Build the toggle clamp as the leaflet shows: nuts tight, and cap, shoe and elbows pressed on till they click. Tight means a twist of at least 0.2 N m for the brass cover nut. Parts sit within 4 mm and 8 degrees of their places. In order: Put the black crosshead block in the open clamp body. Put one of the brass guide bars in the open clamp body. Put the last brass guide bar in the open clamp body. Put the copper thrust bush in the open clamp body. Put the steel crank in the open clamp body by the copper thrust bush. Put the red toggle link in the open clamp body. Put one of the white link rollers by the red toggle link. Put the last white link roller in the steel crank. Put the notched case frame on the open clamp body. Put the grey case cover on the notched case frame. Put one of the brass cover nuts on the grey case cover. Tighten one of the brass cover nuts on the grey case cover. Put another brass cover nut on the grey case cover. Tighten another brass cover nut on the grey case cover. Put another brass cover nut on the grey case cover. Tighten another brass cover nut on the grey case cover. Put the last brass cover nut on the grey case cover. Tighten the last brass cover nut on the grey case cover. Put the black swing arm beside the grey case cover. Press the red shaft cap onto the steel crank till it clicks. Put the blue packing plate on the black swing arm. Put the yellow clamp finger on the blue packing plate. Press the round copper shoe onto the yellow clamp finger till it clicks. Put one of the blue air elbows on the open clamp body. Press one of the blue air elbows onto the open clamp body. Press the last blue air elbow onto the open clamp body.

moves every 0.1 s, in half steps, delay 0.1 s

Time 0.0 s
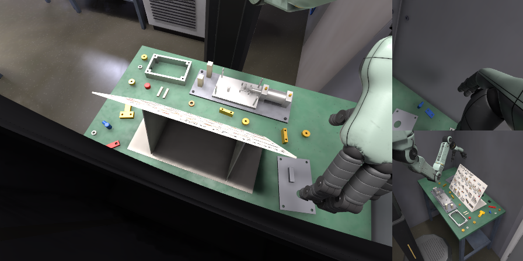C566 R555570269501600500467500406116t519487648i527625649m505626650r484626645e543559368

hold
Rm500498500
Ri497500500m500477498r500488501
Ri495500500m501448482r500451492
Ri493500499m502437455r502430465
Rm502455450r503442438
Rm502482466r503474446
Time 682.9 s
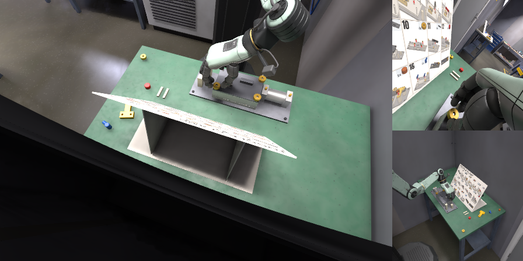C566 R518625347497600500403497522024t519535649i530578650m508577650r486548580e546562431

R499500502499462502500
R499500502497462500500
R499500502498464499500
R499500502500464500500
R500500500500464500500
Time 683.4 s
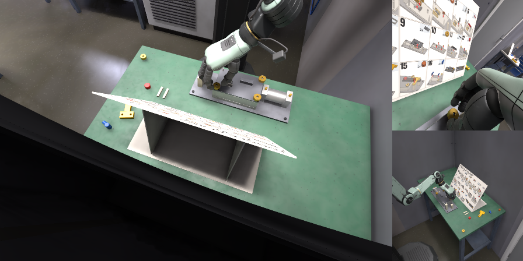C566 R519625347497600499401497486024t519535649i530578650m508577650r486548580e545566444

R502502501498464499500
R499500502498464499500
R499500502500464500500
R499500502499462502500
R499500502497462500500
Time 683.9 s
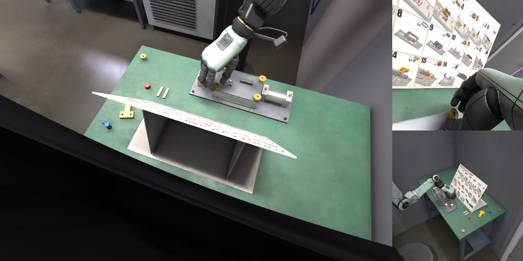C566 R518625348498600499412497453024t519535649i530578650m508577650r486548580e544568454

R500500500498464499500
R500500500500464500500
R499500502500464500500
R499502502498464499500
R500500500498464499500
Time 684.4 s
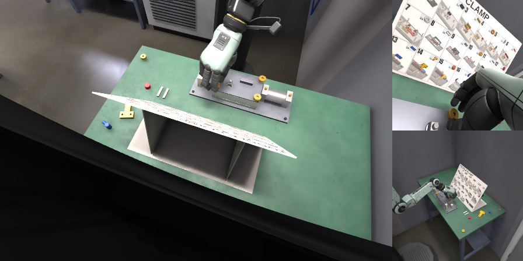C566 R518625348498600498435497424024t519535649i530578650m508577650r486548580e543570461

R500500500500464500500
R499500502500462500500
R499500502498462499500
R500500500498464499500
R500500500500464500500
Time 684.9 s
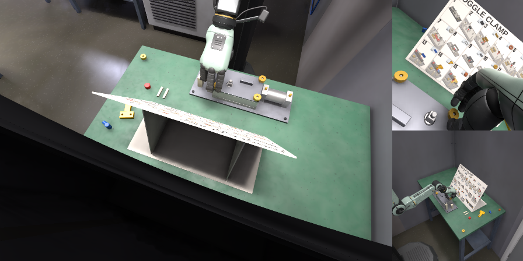C566 R518625349499600497469497405024t519535649i530578650m508577650r486548580e542570464

R498500499500462500500
R497500500501462498500
R497500500501464498500
R498500499500464500500
R500500500500464500500
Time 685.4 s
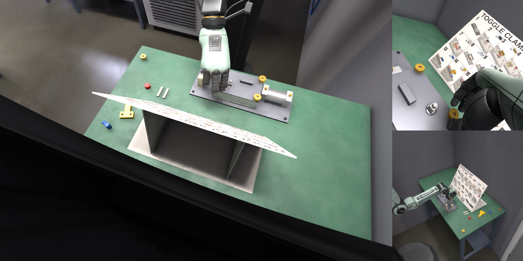C566 R518625349501600497505497400024t519535649i530578650m508577650r486548580e540569461

R500500500500462500500
R498498499500462500500
R497500500501464498500
R500500500501464498500
R500500500500464500500
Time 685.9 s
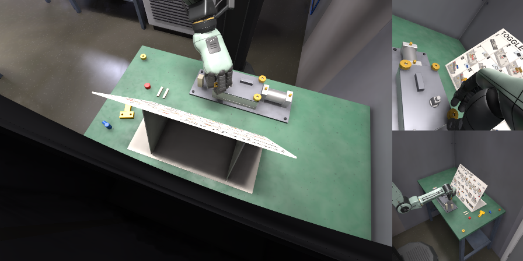C566 R517625349502600497540497408024t519535649i530578650m508577650r486548580e535568454

R500500500500462500500
R498500499501462498500
R498500499501464498500
R498500499502464501500
R500500500502464501500
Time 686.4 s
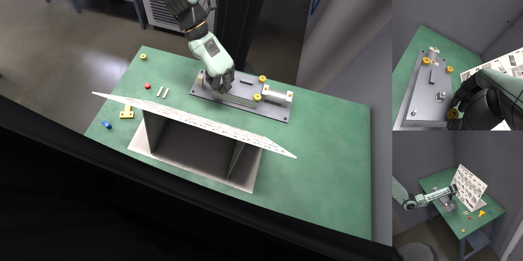C566 R517625349503600498570496428024t519535649i530578650m508577650r486548580e530565444

R500498500501464498500
R500500500501464498500
R498500499500462500500
R498500499500462500500
R500500500503464500500
